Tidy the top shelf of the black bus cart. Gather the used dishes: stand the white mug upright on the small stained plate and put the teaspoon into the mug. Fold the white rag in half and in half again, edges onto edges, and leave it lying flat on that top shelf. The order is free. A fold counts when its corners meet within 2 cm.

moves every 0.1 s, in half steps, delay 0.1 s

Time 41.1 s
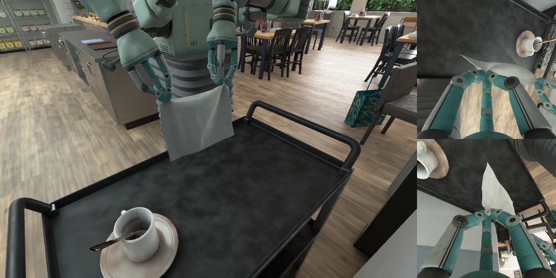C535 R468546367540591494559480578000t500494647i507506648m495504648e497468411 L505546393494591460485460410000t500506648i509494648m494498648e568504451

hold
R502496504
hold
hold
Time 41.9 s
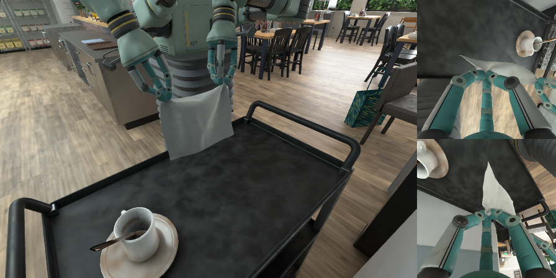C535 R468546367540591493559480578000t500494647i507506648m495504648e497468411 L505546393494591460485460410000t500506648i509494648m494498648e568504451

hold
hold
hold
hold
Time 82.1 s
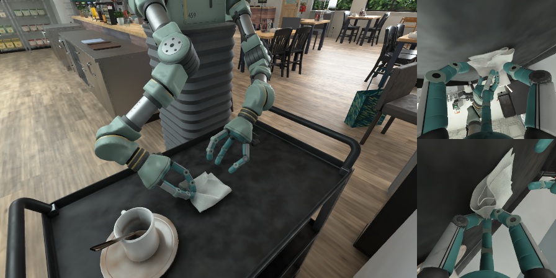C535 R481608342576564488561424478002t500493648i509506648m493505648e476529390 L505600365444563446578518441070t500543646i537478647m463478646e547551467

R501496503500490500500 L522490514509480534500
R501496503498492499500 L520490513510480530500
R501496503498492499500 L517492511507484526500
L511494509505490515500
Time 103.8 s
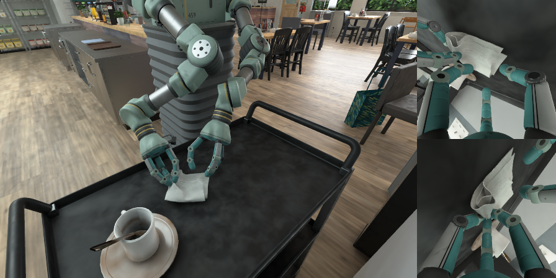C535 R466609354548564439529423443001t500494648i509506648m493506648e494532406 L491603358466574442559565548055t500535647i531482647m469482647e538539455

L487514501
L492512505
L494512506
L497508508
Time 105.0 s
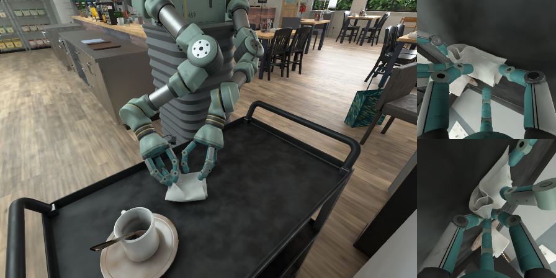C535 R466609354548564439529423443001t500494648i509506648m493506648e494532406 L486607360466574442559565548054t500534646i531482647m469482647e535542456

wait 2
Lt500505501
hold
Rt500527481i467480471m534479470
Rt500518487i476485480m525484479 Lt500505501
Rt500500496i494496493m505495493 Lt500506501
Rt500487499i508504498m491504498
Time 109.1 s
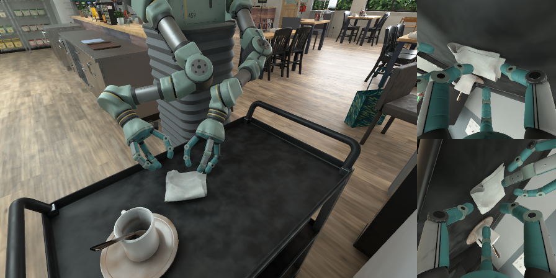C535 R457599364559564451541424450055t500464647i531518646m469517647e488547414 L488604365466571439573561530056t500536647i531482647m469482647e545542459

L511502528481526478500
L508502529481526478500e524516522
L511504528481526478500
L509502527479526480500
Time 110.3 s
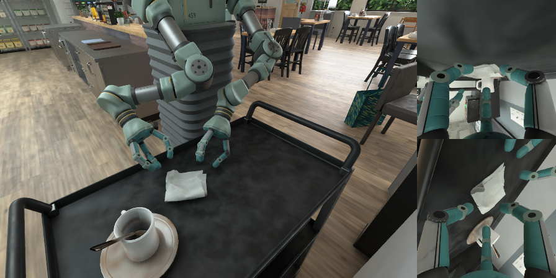C535 R457599364559564451541424450055t500464647i531518646m469517647e488547414 L492606375462565434591538485056t500536647i531482647m469482647e556546466

R519492496528494504500t500506500i496498500e510466473 L500490493509478515500t500488500i490506500m510506500
R527490491539492506500t500506500i496498500m504498500e513446456 L497488489515470521500t500488500i490506500m510506500
R527490491542490505500t500506500i496498500m504498500e512434446 L499488487518468521500t500487500i490506500m511506500
R527490491542490505500t500506500i496498500m504497500e506440452 L499488487519466522500t500488500i489506500m511506500
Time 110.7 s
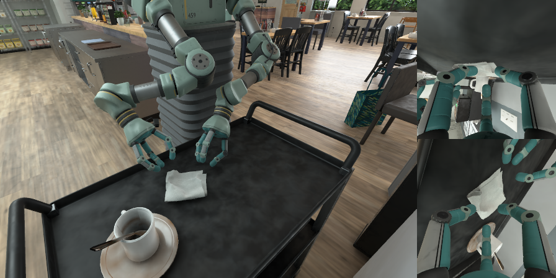C535 R461598363559573466544435438044t500471647i526516646m474515647e489540408 L492605372465566433588548502032t500523647i521488647m479488647e553548466

R526490493542488505500t500506500i496498500m504497500 L500488486519466522500t500496499i496502499m504503499
R525494494541490507500t500506500i496497500m504497500 L497490486518466523500t500489495i485508493m514509493
R524500496536490506500t500506500i496497500m505498500 L497494486517468522500t500499499i497501499m502502499
R523510498532492506500t500506500i496497500m505498500 L500500486516468520500t500492497i490506496m510506496
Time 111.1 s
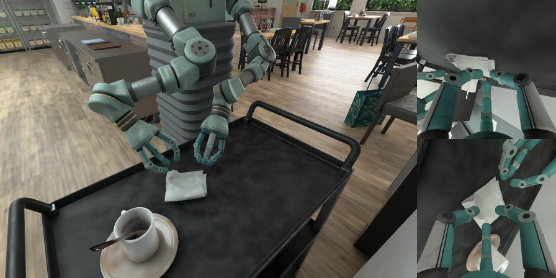C535 R466598362559580490550454427031t500479647i522513646m479512647e490533402 L492604369470570435578557525007t500512644i510494643m490495643e548549465

R522516499526494504500t500506500i496498500m505498500 L499500483516470520500t500487494i485509491m515508491
R521522501524494503500t500506500i496498500m504497500 L499504483515472517500t500502501i502499501m499499501
R519522503522494502500t500506500i496498500m504497500 L496504483515474517500t500498499i495502498m505502498
R515522502518496502500t500506500i496498500m505497500 L499504487512478515500t500507503i507496504m494496504
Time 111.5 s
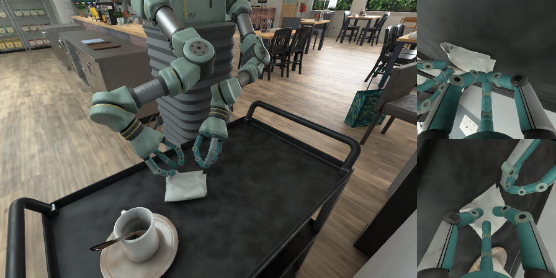C535 R469602361557582505554467423019t500486647i517510647m484509647e488534402 L492605366473573437565562544002t500510644i507496643m493496643e542549463

R510522504512498503500t500506500i496498500m505497500 L498502492508484510500t500500501i499500500m501500500
R507522504t500506500i496498500m505497500 L501502498504492505500t500495498i493504496m507504496
R505518503t500506500i496497500m505497500 Lt500492496i490506494m510505494
R502518504i496497500m505497500 L501498503t500504502i505497503m495497503
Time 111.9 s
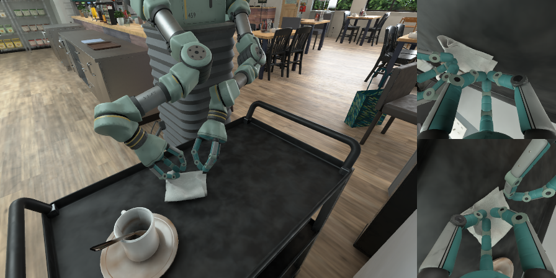C535 R471607362556582510555472422006t500494647i513508647m489506647e486537402 L492606364474574438559563551000t500509644i506497643m494497643e539549462

R500518504i496497500m505497500 L501500503i506496504
R499518502i495498500m506497499
R499516502t500501499i495498500 L501500503
R499510502t500505499i495497500m507496499
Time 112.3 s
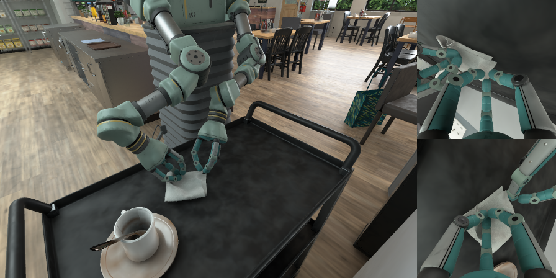C535 R471610362556582510555472422001t500494648i509505647m492505648e485540404 L492607364474574438559563551011t500514646i512493646m489494646e539549462

Ri494497499
Ri493496499m507496498
Ri492495498
Rt500509496i491494495m510493494
Rt500519489i479488485m523486484 L501498503
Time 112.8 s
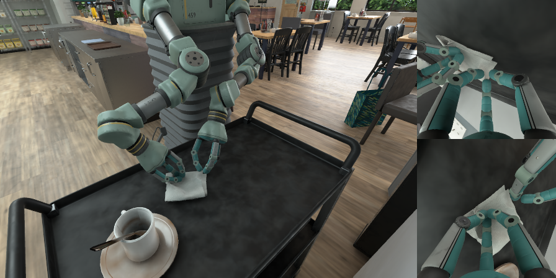C535 R471611361556582510555472422000t500495649i507504649m494505650e484540404 L492607364474574438559563551011t500514646i512493647m488494646e539549462

Rt500527482i469482473m533480472 L498504499
Rt500530479i466480469m536478467 L496512495
Ri467480469m535478467 L495516497
L496514500
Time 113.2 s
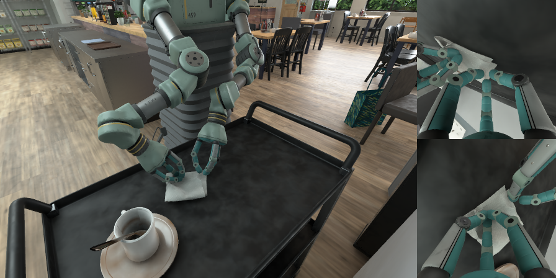C535 R471611362556582510555472422000t500497648i506504648m495505649e484541404 L491609363474574438559563551011t500514646i512493647m488494646e536549462

L496510502
L493506503
L491500504
L487498506
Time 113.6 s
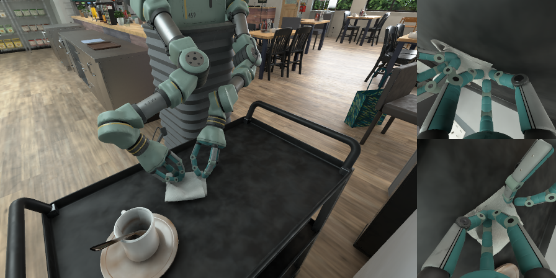C535 R471611362556582510555472422000t500497648i506504648m495505649e484541404 L490611363474574438559563551011t500513646i512493647m488494646e534549462

L487498506t500501501e493494493
L485498505e495492492
L485496505t500502501e496490491
L487496506e496490491
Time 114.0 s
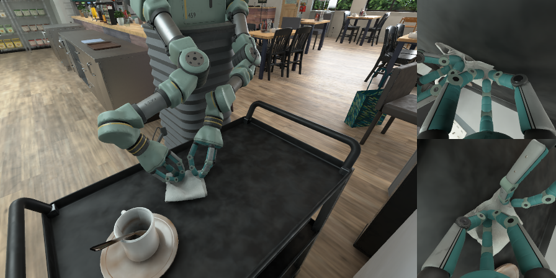C535 R471611362556582510555472422000t500497648i506504648m495505649e484541404 L488611363474574438559563551010t500512646i512493647m488494646e534549461

L490498505498506496500t500503501
L494498506495514490500
L496498507493522481500
L497498508491526478500t500503502
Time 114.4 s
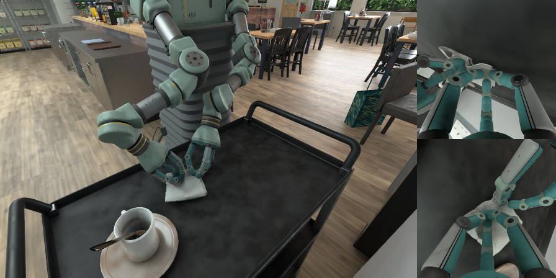C535 R471611362556582510555472422000t500497648i506504648m495505649e484541404 L486611364474574438565561545011t500513646i512493647m488494646e534547460

L496500507491526478500
L499500506491528478500t500503502
L499500506491528478500t500504502
L499500506492528476500
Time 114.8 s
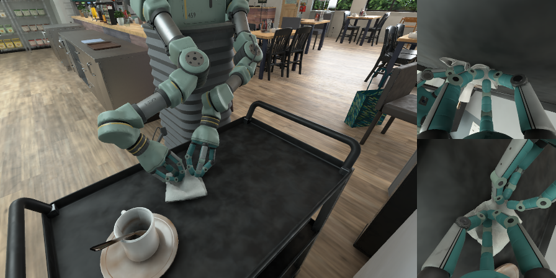C535 R471611362556582510555472422000t500497648i506504648m495505649e484541404 L486611364474574438580553530010t500513646i512493647m488494646e535546459

L499500506492528476500
L499500506492526479500t500505501
L499500506493518484500
hold
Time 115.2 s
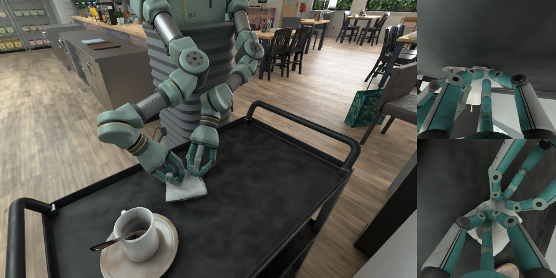C535 R471611362556582510555472422000t500497648i506504648m495505649e484541404 L485611365474574438589543514011t500513646i511493646m488494646e536544458

Lt500505502
L502500504
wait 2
R500486504 Li502500500
R500476504 Lt500505503
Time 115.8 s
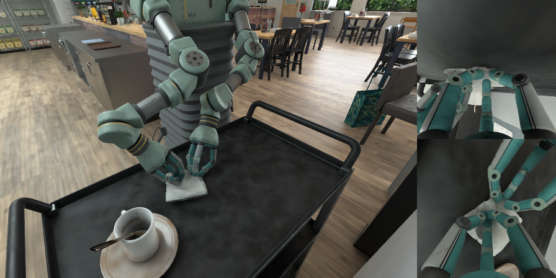C535 R471611362556582510555472422000t500497648i506504648m495505649e484540404 L485611365474574438590542513011t500514646i511493646m488494646e536544458

R502468504 Li502500501
R506468506
R515478510
R521490511
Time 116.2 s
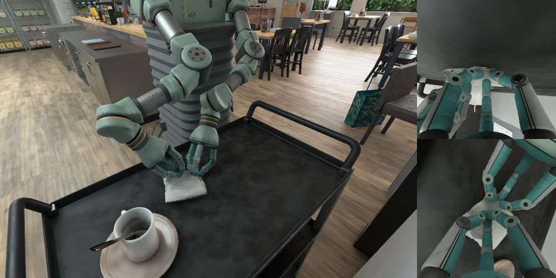C535 R472606362556582510555472422000t500497648i506504648m495505649e487537403 L485611365475574438590542513011t500514647i512493647m488494646e536544458

R521504511t500499499i498498499m501497498
R516510508 Li502501501
R507514507i497498498
R500516504
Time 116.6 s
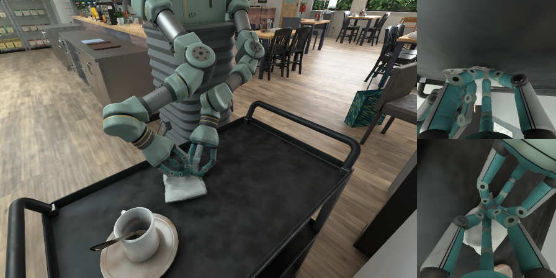C535 R475608363556582510555472422000t500493648i507504649m493504649e489538406 L485611365474574438590542513011t500514647i512493647m488494646e536544458

R489512503t500505497i493496496m507496496 Li502501500
R482506503t500518492i483490489m520488488
R476500501t500526485i472484478m530482477
R475498503t500531480i467481470m535479468 Lt500506501
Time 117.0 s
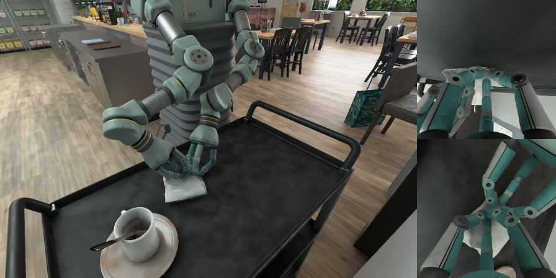C535 R472610364556582510555472422000t500496648i506504648m495505649e487540405 L485611365475574438590542513011t500514647i512493647m488494646e536544458

R473498502
R473496502m534478468
R473496502t500528480 Lt500505502
R476496501
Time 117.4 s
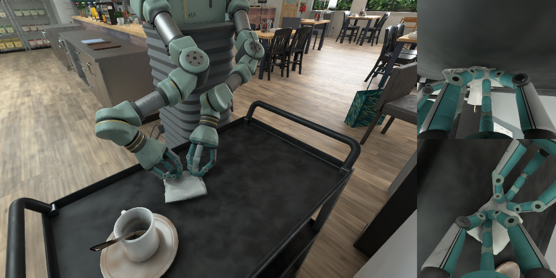C535 R468610364556582510555472422000t500497648i506505648m496506649e484540403 L485611365474574438590542513012t500515646i512494646m488494646e536544458

R475496503 Li502500501
R475494503
R475486503
R478476501 Li502499501
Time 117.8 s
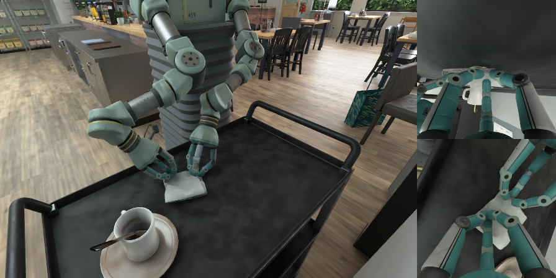C535 R463610364556582510555472422000t500497648i506505648m496506649e481540401 L485611365474574438590542513012t500515646i512493647m488494646e536544458

R478468501 Lt500504503
R480464502
R480460502
R483462501
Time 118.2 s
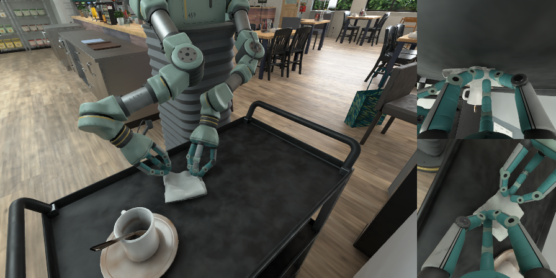C535 R460604364556582510555472422000t500497648i506505648m496506649e481535397 L485611365475574438590542513012t500514647i512493647m488494646e536544458

R488472500 Lt500505502
Rt500500499i498497499m501496498
Rt500499499
hold
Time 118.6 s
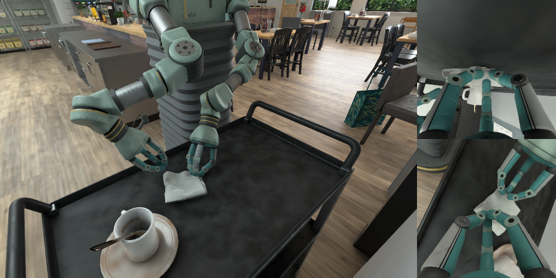C535 R458601363556582510555472422000t500494648i507504649m494505649e481532395 L485611365475574438590542513011t500514647i512493647m488494646e536544458

Rt500505497i493496496m506495496 Li502500500
Rt500509495i488493493m511493493 Lt500505501
Rt500507497i491495495m508495495
Rt500505498i494497497m506496497
Lt500505502i501501501
Rt500504498i495497497m505497497
Rt500503498i495497497m505497497 Lt500505502
hold
Rt500504498i494497497
Ri494497496m506496496
hold
Rt500505497
Ri493496496m507496496
hold
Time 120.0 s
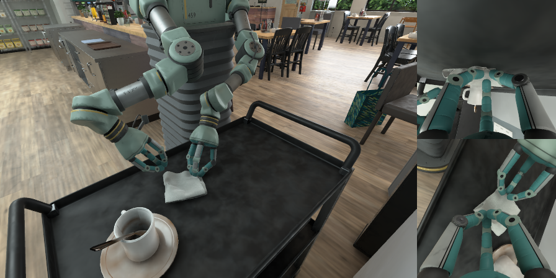C535 R458601363556582510555472422000t500494647i507504648m494505648e481532395 L485611365474574438590542513012t500514646i512493647m488494646e536544458

L502496504i502500500
L502490504t500504502
L502482504
Ri493497497 L501478506
R500496504 L501476513497504501500t500508500i507495500m492495500
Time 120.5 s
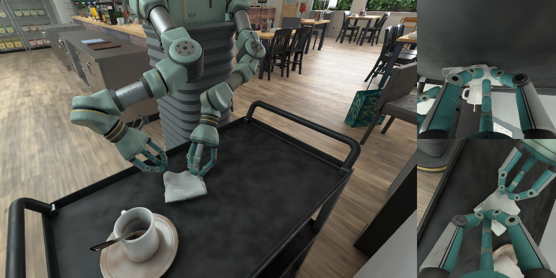C535 R458601363556582510555472422000t500494647i507504648m494505648e481532395 L485609365475574438590542513015t500518648i514493647m488494646e538543458

Rm506496496 L505482522492510497500t500514499i514491500m484491501
L510488532487514494500t500516498i516490500m482490500
L512492538484516495500t500511499
L513494539484518495500m493496500e548510525
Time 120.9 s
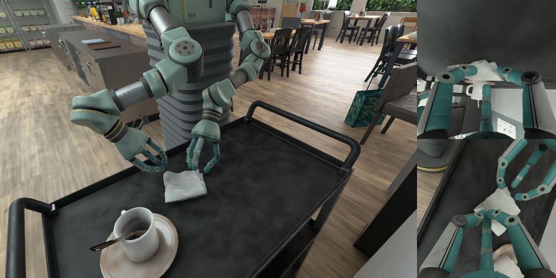C535 R458601363556582510555472422000t500494647i507504648m494505648e481532395 L487607369472571436592540504050t500534647i528484647m472484646e545545461

L512494534487516494500e545494512
Rt500504498 L508496521e531484500
Le513486494
L500496504499502502500
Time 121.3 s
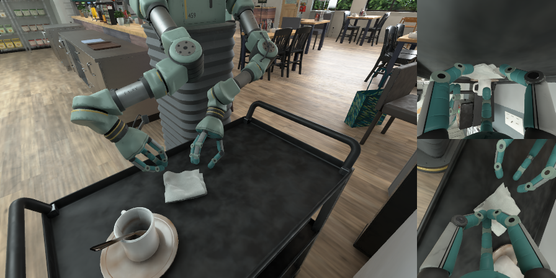C535 R458601363556582510555472422000t500493647i507504648m494505648e481532395 L488607373469568434593538496055t500535647i531483647m469483647e551544463

hold
Rm506497497 L500496504
hold
L499498502501502498500t500491500i492504500m508504500
Ri494497496 L496496495504508498500t500487500i489506500m511506500
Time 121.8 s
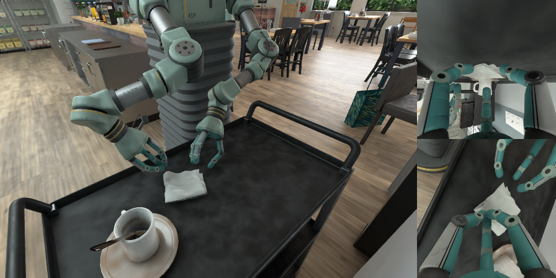C535 R458601363556582510555472422000t500493647i507504648m494505648e481532395 L488607373468568434592538495054t500535647i530483647m469483647e551544462

L493496489507514497500t500487500i489506500m511506500e486472473
L492494486509516496500t500496498i495503498m505503498e483468470
L491496487509516496500t500488495i485508493m515508493
L491494487509516496500t500497499i496502499m504502499
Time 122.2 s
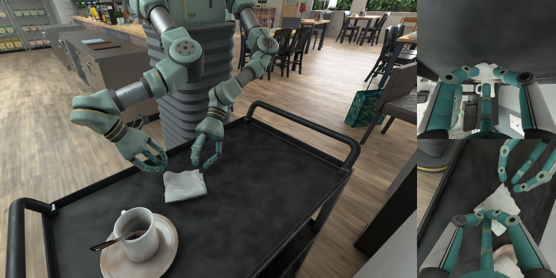C535 R458601363556582510555472422000t500494647i507504647m494505648e481532395 L487607371465571439592537489029t500522646i519489646m481489646e549539458

L493496489508516498500t500491497i491506496m510506496
Rt500503498i494498497 L495498490508516498500t500489495i487508493m513508493
L496500491507512497500t500501501i501500501m499500501
L496504495t500509504i509495505m491495505
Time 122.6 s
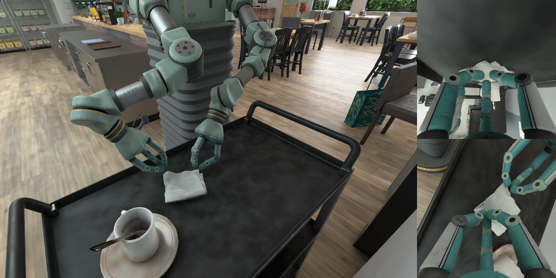C535 R458601363556582510555472422000t500493647i507504647m494505648e481532395 L486607368460575447592536482001t500510641i507497640m493497640e545534453

L497510501t500510505
L500512504
L501512506
L500512507i501499501
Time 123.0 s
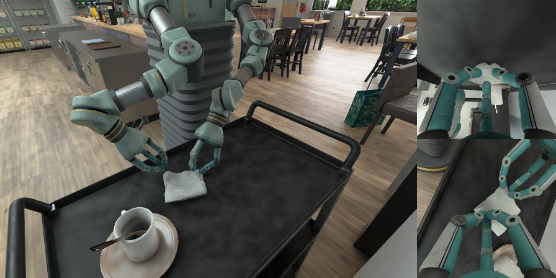C535 R458601363556582510555472422000t500493647i507504647m494505648e481532395 L485609367460576448592535481024t500520646i517491646m483491646e542535453

L499510506t500498499i498500499m502501499
L500506504t500494498i494503498m506503498
Lt500499500i499501500m501500500
Lt500498499i496503498m504502498
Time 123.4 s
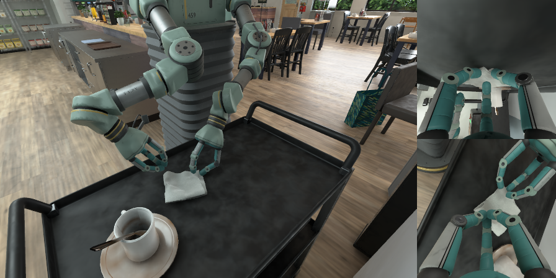C535 R458601363556582510555472422000t500493647i507504647m494505648e481532395 L485611367460576448592535481017t500516645i514491645m486492645e541536453

Lt500495498i492505496m507504496
L500498507t500494498i491505496m509505496
Lt500494498i492505496m508505496
L503496507t500494497i493504496m508505496
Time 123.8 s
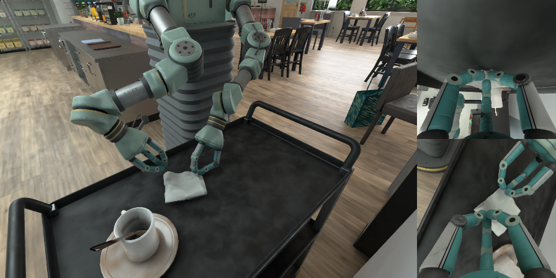C535 R458601363556582510555472422000t500493647i507504647m494505648e481532395 L485612367460576448592535481003t500511643i507496642m493496642e541536453

Lt500495498i494504497
Lt500494498i492504496m508504496
L501496506t500493497i490505495m510505495
L501498506t500493497
Rt500504498 Li491504495
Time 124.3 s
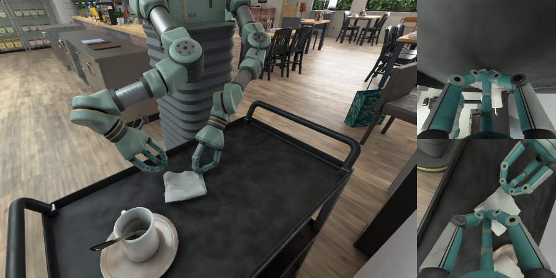C535 R458601363556582510555472422000t500493647i507504647m494505648e481532395 L486612368460576448592535481000t500508643i506498642m494497642e541536453

Lt500494498i492504496m508504496
Lt500496498i494503497m506503497
Lt500497499i495502498m505502498
Lt500498499i497501499m503501499
Lt500500501i499500500m501500500
Lt500501501i501499501m499499501
Lt500501501i501498501m499498501
L500496507t500501501i502498502m498498502
Lt500502501
